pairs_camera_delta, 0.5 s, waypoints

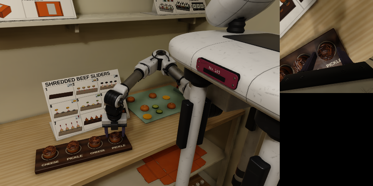R -120 200 1004, -5 79 61, 100 -2 10, 67. Base. Camera 673, 2 -90 -43

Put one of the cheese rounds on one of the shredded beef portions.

position x=+24 y=-44 z=+15 | base forward=+0 left=+0 turn_left=+0.0
